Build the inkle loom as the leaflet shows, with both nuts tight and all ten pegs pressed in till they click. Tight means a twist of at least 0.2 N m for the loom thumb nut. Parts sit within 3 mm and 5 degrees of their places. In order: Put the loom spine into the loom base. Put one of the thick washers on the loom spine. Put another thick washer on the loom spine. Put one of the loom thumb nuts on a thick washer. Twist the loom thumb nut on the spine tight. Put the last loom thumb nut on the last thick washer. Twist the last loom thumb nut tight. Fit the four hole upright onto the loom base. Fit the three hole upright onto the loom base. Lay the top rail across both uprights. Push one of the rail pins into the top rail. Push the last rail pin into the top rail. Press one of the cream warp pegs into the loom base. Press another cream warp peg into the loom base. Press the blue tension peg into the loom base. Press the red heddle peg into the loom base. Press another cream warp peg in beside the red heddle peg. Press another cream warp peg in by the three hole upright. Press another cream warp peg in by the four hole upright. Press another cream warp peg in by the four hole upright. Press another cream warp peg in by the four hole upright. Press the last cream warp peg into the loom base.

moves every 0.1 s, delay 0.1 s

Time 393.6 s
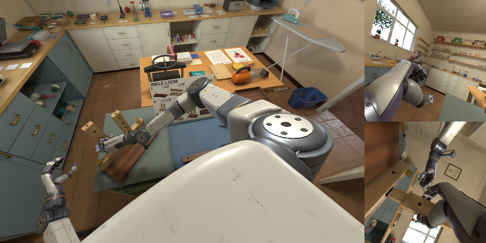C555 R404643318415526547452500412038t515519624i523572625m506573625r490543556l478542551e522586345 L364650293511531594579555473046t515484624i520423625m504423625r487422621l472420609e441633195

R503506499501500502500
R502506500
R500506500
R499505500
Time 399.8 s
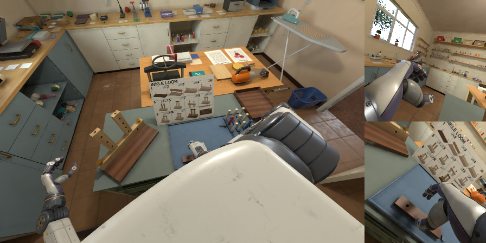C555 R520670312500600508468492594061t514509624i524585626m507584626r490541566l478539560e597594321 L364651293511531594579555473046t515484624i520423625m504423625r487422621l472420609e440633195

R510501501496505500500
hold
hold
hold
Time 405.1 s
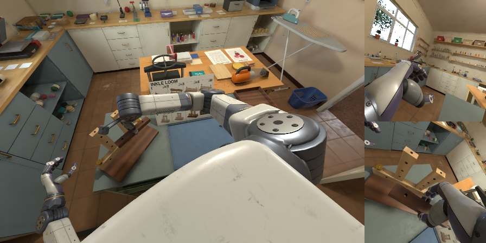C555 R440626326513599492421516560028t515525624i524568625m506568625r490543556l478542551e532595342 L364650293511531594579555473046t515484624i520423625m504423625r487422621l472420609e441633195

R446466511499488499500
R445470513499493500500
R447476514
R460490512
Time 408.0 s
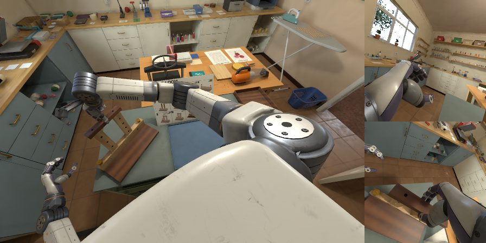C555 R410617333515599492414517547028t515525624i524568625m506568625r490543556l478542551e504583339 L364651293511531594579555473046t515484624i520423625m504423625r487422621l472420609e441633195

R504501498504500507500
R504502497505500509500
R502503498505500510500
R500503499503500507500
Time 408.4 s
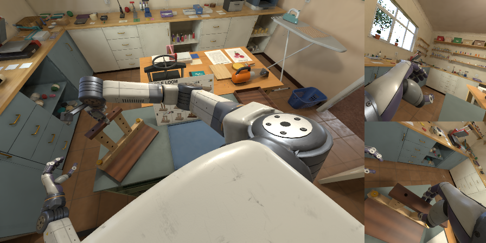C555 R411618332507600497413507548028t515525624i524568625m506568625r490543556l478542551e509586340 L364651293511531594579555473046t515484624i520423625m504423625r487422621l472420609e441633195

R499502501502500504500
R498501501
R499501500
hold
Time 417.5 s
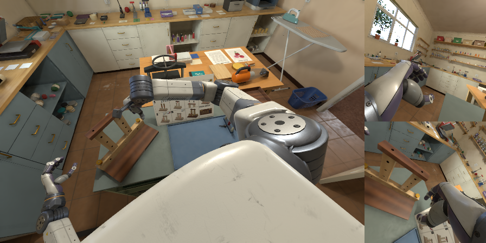C555 R449616340506600503418504557026t515520625i515578626m506544574r490540566l478539560e546588347 L364650293511531594579555473046t515484624i520423625m504423625r487422621l472420609e440633195

R558530514504513490500t500502500i500495500m500500501l501500500
R559529513504513490500t501507498i501491498m500500499l501500499
R559528514504513490500t501516496i502483496m500500497r500500497l500500498
R560529516504513490500t500503499i500496499m500501500r500501500l500501500
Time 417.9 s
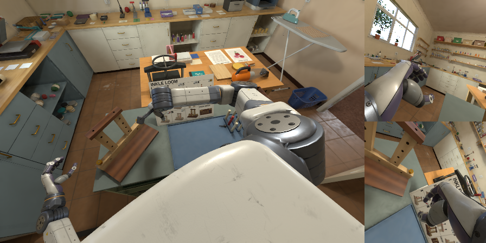C555 R476629346522597506432510573014t515526624i515568625m506543574r490540566l479539559e563588345 L364650293511531594579555473046t515484624i520423625m504423625r487422621l472420609e440633195

R560529515503513490500t499494502i499506502m500500502r500500501l500500501
R560528514503513490500m500500502e534488490
R560527513504513490500t500494501i499506501m500500501r500500501e531486490
R559526513504513490500t500498500
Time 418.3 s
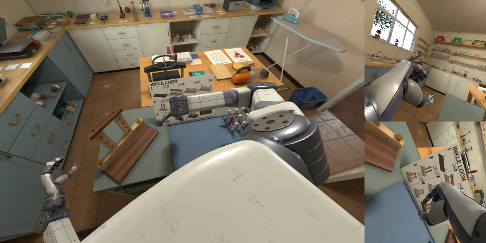C555 R498639352534594506446514583010t515529624i516564625m506544574r490540566l479539559e579584340 L364650293511531594579555473046t515484624i520423625m504423625r487422621l472420609e440633195

R559526513504513490500
R558527513504513490500
R559527514504513491500
R560528514504512491500
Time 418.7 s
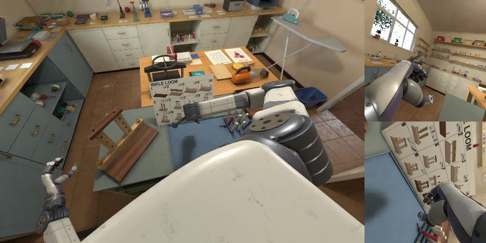C555 R526651358549587503467515593015t515525624i515568625m506544574r490540566l479539560e590580336 L364651293511531594579555473046t515484624i520423625m504423625r487422621l472420609e441633196

R561528513503510492500
R562529512502508494500
R562529512502504497500
R559528511
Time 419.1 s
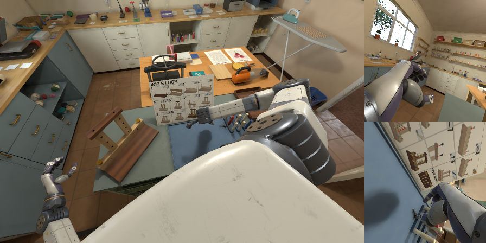C555 R551663363558581498483514597015t515525624i515568625m506544574r490540566l479539560e598575332 L364651293511531594579555473046t515484624i520423625m504423625r487422621l472420609e441633195

R550523509
R536515507500500500500
R519508504
hold
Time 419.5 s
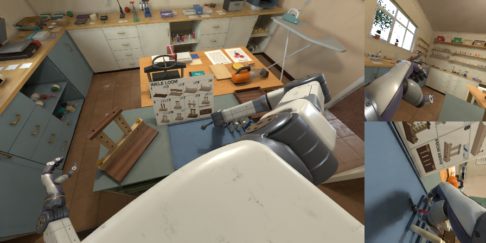C555 R571672367559581499484513598015t515525624i515568625m506544574r490540566l479539560e603569329 L364650293511531594579555473046t515484624i520423625m504423625r487422621l472420609e440633195

R500500500
hold
hold
R501504499501500501500
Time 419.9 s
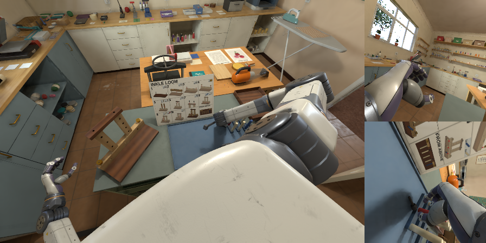C555 R573673368559581499484513598015t515525624i515568625m506544574r490540566l479539560e604569328 L364651293511531594579555473046t515484624i520423625m504423625r487422621l472420609e441633195

R502508499502500501500
R504512498504500501500
R505515497505500501500
R506516497504500501500
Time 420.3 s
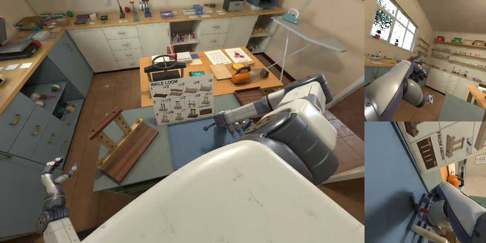C555 R573675367558581500484511598015t515525624i515568625m506544574r490540566l479539560e603570328 L364651293511531594579555473046t515484624i520423625m504423625r487422621l472420609e441633195

R504513498e496506502
R504509500
R502506501
hold
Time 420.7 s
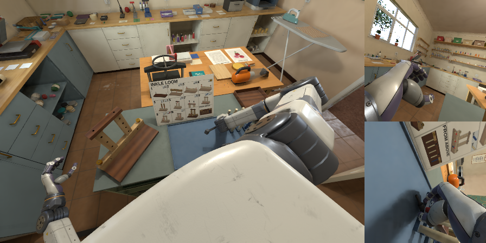C555 R575681367557582504484507598015t515525624i515568625m506544574r490540566l479539560e602573328 L364650293511531594579555473046t515484624i520423625m504423625r487422621l472420609e440633195

R501501500
hold
hold
hold
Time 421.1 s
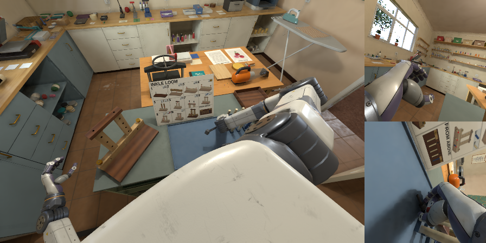C555 R576681367557582504484507598015t515525624i515568625m506544574r490540566l479539560e602574328 L364650293511531594579555473046t515484624i520423625m504423625r487422621l472420609e441633195

R499501500t500506500i500496500
R499502500
Ri500496500
Rt500504500i500496500
Rt500504500i500496500
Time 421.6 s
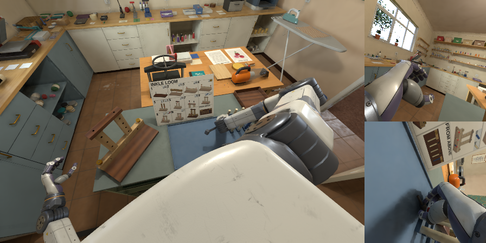C555 R576682367557582504484507598008t515531624i515565625m506544574r490540566l479539560e602574328 L364650293511531594579555473046t515484624i520423625m504423625r487422621l472420609e441633195

Rt500500499i500499500
Rt501504499i501496499m500500499r500500499
Rt501508497i501492497m500500497r500500497l500500498
Rt501511497i501489497l501500497
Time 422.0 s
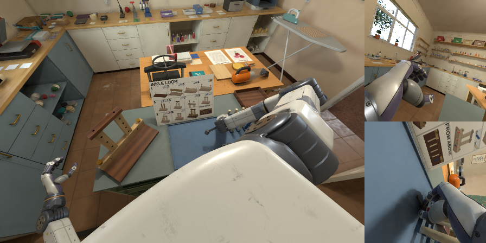C555 R576682367557582504484507598007t515531624i515563626m506544574r490540566l479539560e602574328 L364650293511531594579555473046t515484624i520423625m504423625r487422621l472420609e441633195

Ri501490497m500500497r500500497
Rt501509498i501492498m500500497r500500497l501501497
R499499500t501504499i501497499m500500497r500500497
R498497499m500500497r500500497l500500498
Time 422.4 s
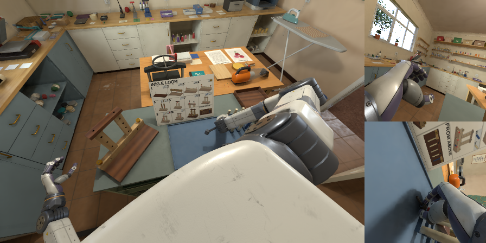C555 R576682367557582504484507598005t515533624i515562625m506544571r490540562l479539556e602574328 L364650293511531594579555473046t515484624i520423625m504423625r487422621l472420609e441633195

R491493497500499500500m500500497r500501498l500501498
R481490494500498500500i500496499
R471490491500498500500
R465494489500498500500
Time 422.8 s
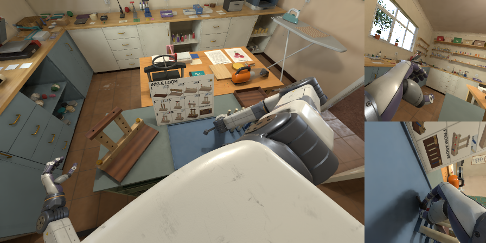C555 R572680366557582505482507598006t515532624i516563625m507544567r490541560l479541554e602574329 L364650293511531594579555473046t515484624i520423625m504423625r487422621l472420609e440633195

R464499488500497500500
R465503488500497500500
R472506491
R480508494500499500500
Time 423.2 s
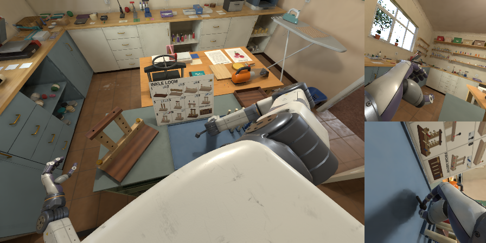C555 R558678361557582507479507597006t515532624i515563625m507544567r490541559l479541554e598580329 L364651293511531594579555473046t515484624i520423625m504423625r487422621l472420609e441633195

R488508497
R494507498
R497505499
hold
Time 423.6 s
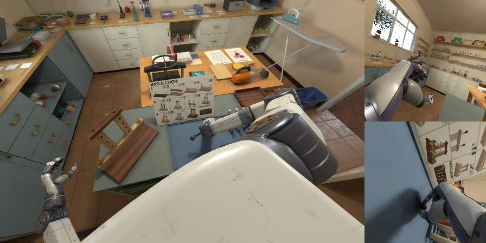C555 R552681359557582507478507597006t515532624i515563625m507544567r490541559l479541554e594586330 L364650293511531594579555473046t515484624i520423625m504423625r487422621l472420609e441633195

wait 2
Rt500502500i500498500
Rt500499500i500499500
Rt500498500i500502500
Rt500496500i500505500
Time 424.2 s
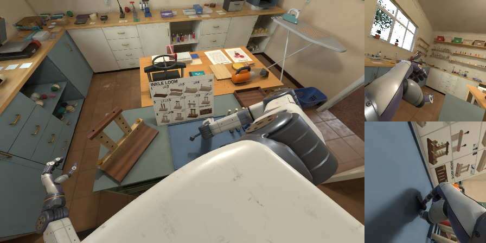C555 R552682359557582507478507597007t515531624i515563625m507544567r490541559l479541554e594586330 L364650293511531594579555473046t515484624i520423625m504423625r487422621l472420609e441633195

Rt500494500i500507500m500500502r500500502l500500501
Ri500508500l500500502
Ri500507500m500500502l500500503
Rt501498500m500500502r500500502
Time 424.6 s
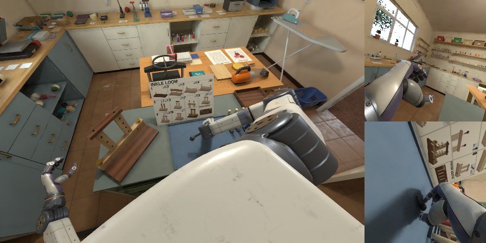C555 R552682359557582507478507597016t514525624i515570625m507544568r490541561l478541555e594586330 L364650293511531594579555473046t515484624i520423625m504423625r487422621l472420609e441633195

R500500500500500501500i499503500m500499505r500500502
R500498500500500504500t500499500r500500502l500500502
R501495500500502510500m500500504r500500502
R503493501499504516500i500497500r500500502
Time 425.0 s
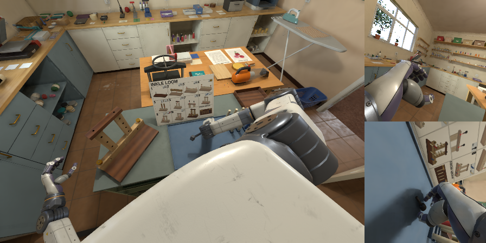C555 R552681359554584507478506597019t515524624i515573625m507543573r490541563l478541557e595585329 L364651293511531594579555473046t515484624i520423625m504423625r487422621l472420609e441633195

R505493500498505520500r500500502l500499501
R505495500498505523500
R505496500499505525500
R505497500499505525500l501499501
